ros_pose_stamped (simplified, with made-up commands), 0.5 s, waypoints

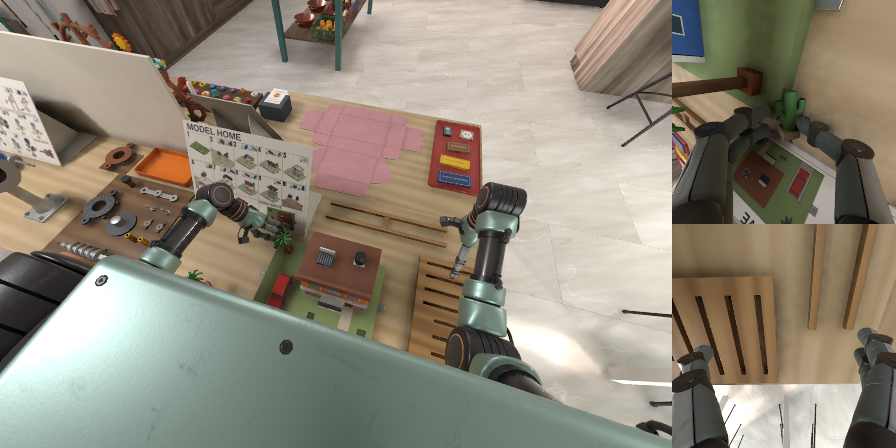R 506 -223 64, 0 0 -100, 100 4 0, 126, tips 0 -86 139, 12 84 140, -12 85 140. L 407 314 9, 9 -51 -85, -18 83 -52, 29, tips 0 23 145, 12 -23 146, -12 -23 146. Base. Camera 117 21 708, 49 15 -86, 30 -96 0
right_pose: {position: {x: 0.5055, y: -0.2227, z: 0.0636}, orientation: {x: -0.692, y: -0.722, z: 0.002, w: 0.002}}
right_gripper: {position: 0.1261}
right_thumb: {thumb_x: 0.0000, thumb_y: -0.0860, thumb_z: 0.1388}
right_index: {index_x: 0.0115, index_y: 0.0843, index_z: 0.1403}
right_middle: {middle_x: -0.0115, middle_y: 0.0853, middle_z: 0.1401}
left_pose: {position: {x: 0.4070, y: 0.3142, z: 0.0092}, orientation: {x: -0.099, y: 0.957, z: -0.270, w: 0.020}}
left_gripper: {position: 0.0291}
left_thumb: {thumb_x: 0.0000, thumb_y: 0.0231, thumb_z: 0.1449}
left_index: {index_x: 0.0115, index_y: -0.0231, index_z: 0.1463}
left_middle: {middle_x: -0.0115, middle_y: -0.0231, middle_z: 0.1463}
base: {forward: 0.0000, left: 0.0000, turn_left: 0.000}

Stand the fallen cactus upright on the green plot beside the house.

right_pose: {position: {x: 0.5052, y: -0.2222, z: 0.0627}, orientation: {x: -0.693, y: -0.721, z: 0.003, w: 0.003}}
right_thumb: {thumb_x: 0.0000, thumb_y: -0.0865, thumb_z: 0.1385}
right_index: {index_x: 0.0115, index_y: 0.0844, index_z: 0.1402}
right_middle: {middle_x: -0.0115, middle_y: 0.0843, middle_z: 0.1401}
left_pose: {position: {x: 0.4070, y: 0.3142, z: 0.0072}, orientation: {x: -0.099, y: 0.957, z: -0.273, w: 0.021}}
left_gripper: {position: 0.0183}
left_thumb: {thumb_x: 0.0000, thumb_y: 0.0170, thumb_z: 0.1453}
left_index: {index_x: 0.0115, index_y: -0.0169, index_z: 0.1463}
left_middle: {middle_x: -0.0115, middle_y: -0.0169, middle_z: 0.1464}
base: {forward: -0.0008, left: -0.0005, turn_left: 0.000}
